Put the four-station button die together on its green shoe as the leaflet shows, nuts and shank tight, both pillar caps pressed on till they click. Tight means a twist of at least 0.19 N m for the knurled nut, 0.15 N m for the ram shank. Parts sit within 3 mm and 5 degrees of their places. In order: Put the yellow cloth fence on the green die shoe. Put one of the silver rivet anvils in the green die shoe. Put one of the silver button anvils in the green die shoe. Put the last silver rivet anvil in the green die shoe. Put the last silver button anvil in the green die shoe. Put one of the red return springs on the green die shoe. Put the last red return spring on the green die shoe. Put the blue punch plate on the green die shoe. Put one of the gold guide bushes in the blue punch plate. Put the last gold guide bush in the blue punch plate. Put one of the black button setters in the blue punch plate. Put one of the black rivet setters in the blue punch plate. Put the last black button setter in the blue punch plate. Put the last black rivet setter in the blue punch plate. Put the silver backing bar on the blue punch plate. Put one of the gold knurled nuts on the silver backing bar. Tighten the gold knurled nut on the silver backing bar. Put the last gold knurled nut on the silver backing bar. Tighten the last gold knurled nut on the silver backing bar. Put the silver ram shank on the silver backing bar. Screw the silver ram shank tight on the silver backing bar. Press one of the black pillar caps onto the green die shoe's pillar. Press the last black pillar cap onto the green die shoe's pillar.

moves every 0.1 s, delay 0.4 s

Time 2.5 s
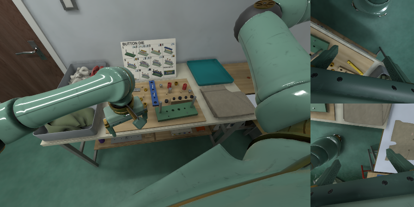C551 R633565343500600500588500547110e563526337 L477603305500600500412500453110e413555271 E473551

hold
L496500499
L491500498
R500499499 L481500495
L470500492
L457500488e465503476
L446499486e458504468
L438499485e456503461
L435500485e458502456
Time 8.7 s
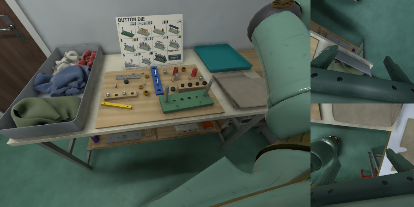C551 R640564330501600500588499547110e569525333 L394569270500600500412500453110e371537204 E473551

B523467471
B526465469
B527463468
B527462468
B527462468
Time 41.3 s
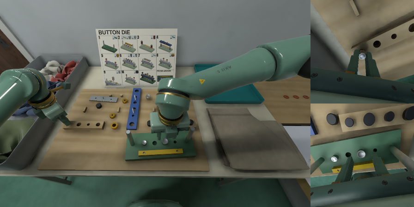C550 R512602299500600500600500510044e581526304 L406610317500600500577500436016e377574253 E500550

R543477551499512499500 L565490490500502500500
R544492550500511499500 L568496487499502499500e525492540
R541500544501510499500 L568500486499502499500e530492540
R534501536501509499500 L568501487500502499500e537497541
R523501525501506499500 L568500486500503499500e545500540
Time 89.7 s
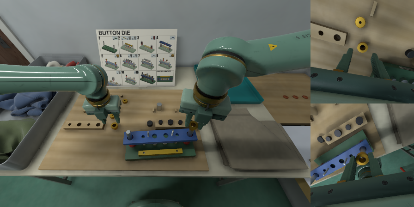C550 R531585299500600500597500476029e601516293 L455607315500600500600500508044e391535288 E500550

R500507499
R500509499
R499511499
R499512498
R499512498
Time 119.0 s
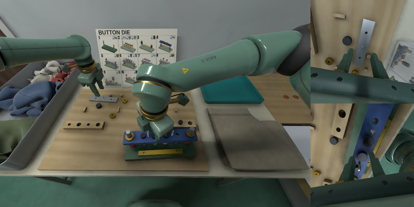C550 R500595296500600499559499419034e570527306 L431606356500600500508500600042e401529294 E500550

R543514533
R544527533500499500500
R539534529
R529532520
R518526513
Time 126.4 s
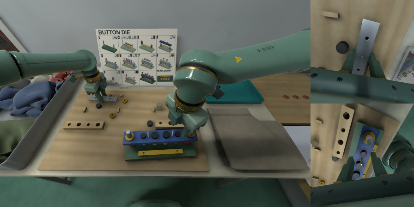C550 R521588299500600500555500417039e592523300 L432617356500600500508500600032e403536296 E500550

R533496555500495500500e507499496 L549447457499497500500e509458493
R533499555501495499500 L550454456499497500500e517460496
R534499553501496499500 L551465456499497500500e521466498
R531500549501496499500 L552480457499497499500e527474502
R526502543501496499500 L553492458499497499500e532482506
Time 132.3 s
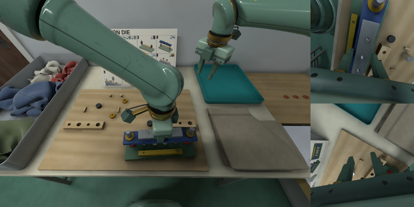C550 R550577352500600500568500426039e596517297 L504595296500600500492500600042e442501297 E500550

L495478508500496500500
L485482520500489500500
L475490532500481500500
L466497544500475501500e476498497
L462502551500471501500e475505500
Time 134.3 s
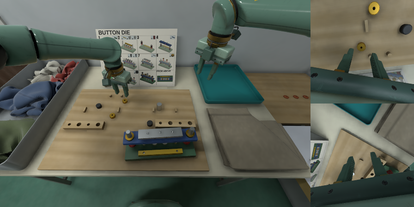C550 R550577352500600500568500426039e596517296 L459606353500600500407500536042e417525301 E500550

L501517502
L501523502
L500523501
L500519499
L500514498
L501508499
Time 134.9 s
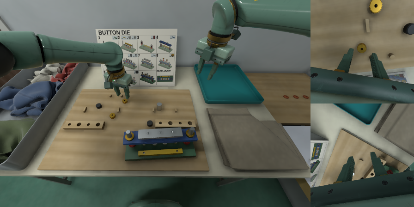C550 R550577352500600500568500426039e596517297 L460611354500600500407500536042e418527302 E500550

L501505499
L501502500500500500460
L500500500500500500460
L500499500500500500467
hold
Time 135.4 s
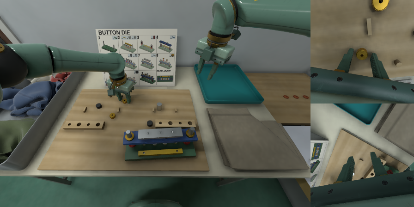C550 R550577352500600500568500426039e596517297 L460619354500600500407500536042e419534303 E500550

L500498499
L500494499
L502488498500499500500
L509480491500497500500
L518473481500494500500
L530464468500490500500e504461495
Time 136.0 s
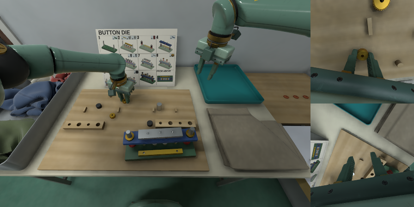C550 R550577352500600499568500426039e596517296 L460620354500600500407500536025e420534303 E500550

L540457457500487499500
L545451451499485500500
L546450450499484500500e519455489
L546460450499483500500e522466491
L547473449499483500500
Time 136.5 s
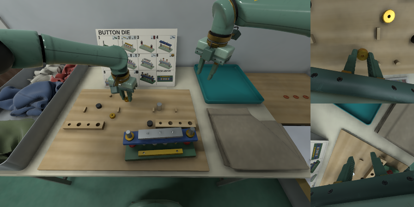C550 R550577352500600499568500426039e596517296 L468608347500600500404500527025e420523301 E500550

L547487448499484500500
L548495448499484499500
L545499452499484499500
L540499458499486499500
L530499469500490500500
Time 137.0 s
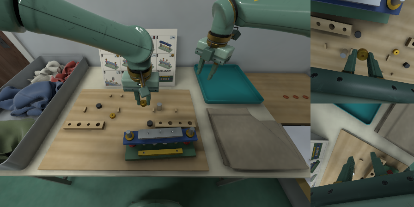C550 R550577352500600499568500426039e596517297 L492587322500600501400500498025e431502297 E500550

L520499480500493500500
L509499490
L503499496
hold
hold
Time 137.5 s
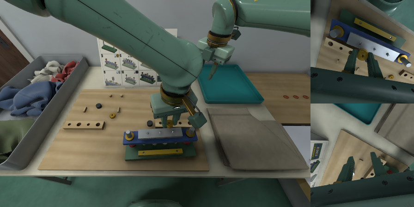C550 R550577352500600499568500426039e596517297 L513586300499600500404499473025e451493292 E500550

L500503500
L499506501
L499507500
L500506500
L500505499
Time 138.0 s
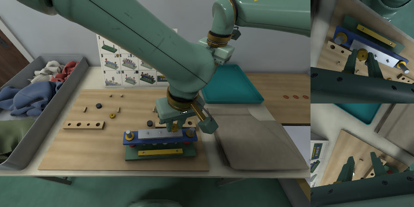C550 R550577352500600500568500426039e596517297 L515586298500600500404500470025e454493291 E500550

L501503499
L500503499
L500503499
L500502499
hold
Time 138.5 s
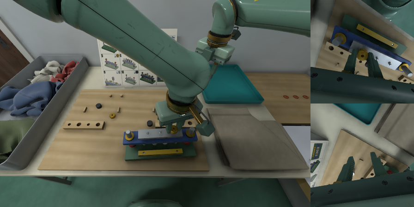C550 R550577352500600500568500426039e596517297 L515590298500600500404500470025e455495292 E500550

hold
L500501499
L500503499500504499500
L500503499500523499500
L501501499500543500500
L501501499500553500500
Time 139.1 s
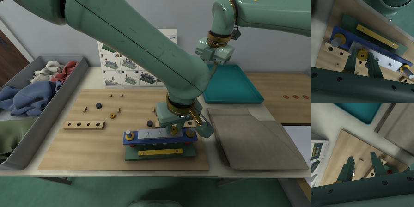C550 R550577352500600499568500426039e596517297 L515591298499600500404500470025e456495292 E500550

L500501499500556500500
L500501499500557500500
L499501499499557500500
L499501499499556500500
L499501499500556500500
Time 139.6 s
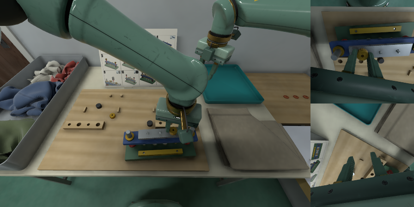C550 R550577352500600500568500426039e596517296 L515592298500600500405500531025e452502297 E500550

L499501499500557500500
L499501499500557500500
L499501499500556500500
L499501499500556500500
L499500500500556500500
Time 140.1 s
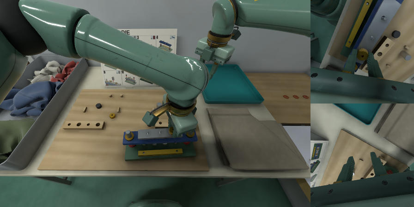C550 R550577352500600500568500426039e596517297 L515592297500600500478500597025e446515302 E500550

L499500500500556500500
L499500500500556500500
L499500499501556500500
L500500499501556500500
L500500499500556500500
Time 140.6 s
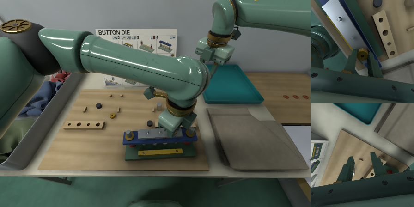C550 R550577352500600500568500426039e596517297 L515592297500600500572500570025e444527305 E500550

L501499500500556500500
L501499500500556500500e502525499
L501499500500556500500
L500499499500556500500
L500499499500556499500
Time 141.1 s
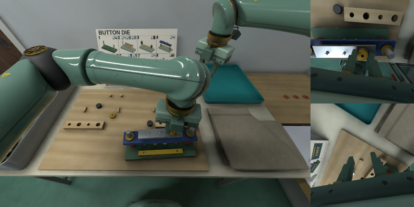C550 R550577352500600500568500426039e596517296 L515592297500600500597500475025e443538306 E500550

L500498499500554499500e503523495
L501498499500540500500
L501499499500524500515
L501499499500511500509
L501499499500500500500
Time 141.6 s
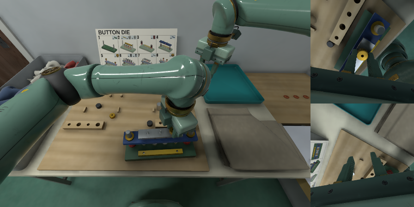C550 R550577352500600499568500426039e596516296 L514591297500600500529500404025e444550305 E500550

L500499500500478500500
L500499500500456500500
L500500500500445500500e496481504
L500500499500443500500
L500500499500444500500
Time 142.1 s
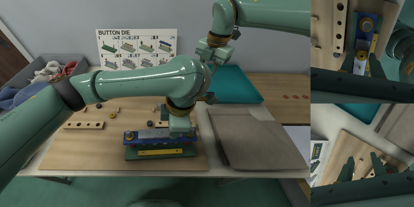C550 R550577352500600500568500426039e596517297 L515592297500600500503500400034e445555304 E500550

L500499499500444499500
L500499499500444499500e498479501
L500499499500444500500
L500499500500444500500
L500499500500443500500
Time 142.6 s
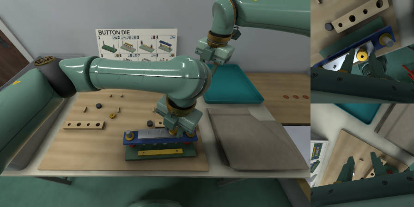C550 R550577352500600499568500426039e596517296 L515592297500600500585500447034e444544305 E500550

L500499499500443500500
L500499499500444500500e502480498
L500499499500444500500
L500499499499444500500
L500499499500444500500
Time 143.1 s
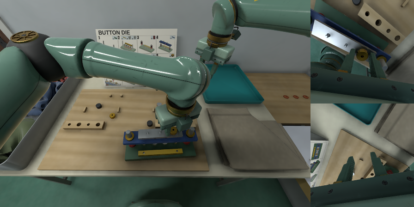C550 R550577352500600499568500426039e596517297 L515592297500600500589500547034e443531306 E500550

L499499499500444500500
L499499500500444500500
L500499500500444500500
L500499500500444500500
L500499500500444499500
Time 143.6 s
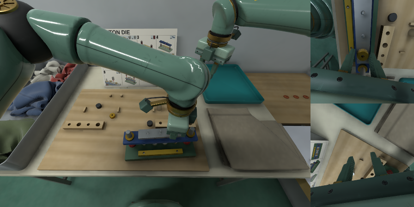C550 R550577352500600499568500426039e596517296 L515591297500600500506500600034e445519304 E500550

L500499500500444499500
L500499500500444500500
L500499499500444500500
L500499499500444500500
L500499499500444500500e511482487
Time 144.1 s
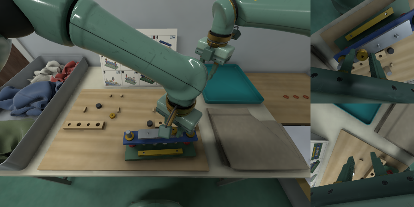C550 R550577352500600499568500426039e596517297 L515591297500600500417500556034e449506299 E500550

L500499499500446500500e508487490
L500500499500460500500
L499500500500476500466
L500499500500489500500
hold
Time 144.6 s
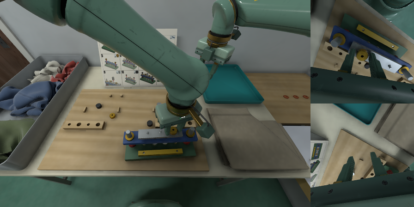C550 R550577352500600500568500426039e596517297 L515591297500600500409500458034e456495292 E500550

hold
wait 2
L500500499500523499500
L499500498500546499500
L499500499500556500500
L499500499500556500500
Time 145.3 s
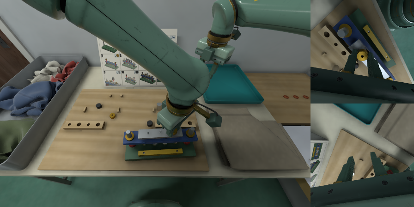C550 R550577352500600500568500426039e596517297 L515591297500600500427500432025e458492289 E500550

L499500499500556500500
L500500499500556500500
L500500499500557500500
L500500499500557500500
L500500499500556500500
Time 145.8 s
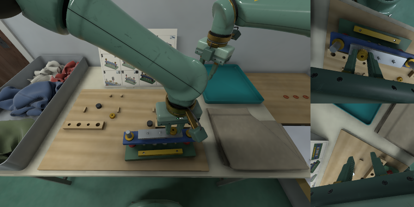C550 R550577352500600500568500426039e596517296 L515591297500600500400500498025e452501296 E500550

L500500499500556500500
L500500499500556500500
L500500499500556500500
L500500499500556500500
L500500499500557500500
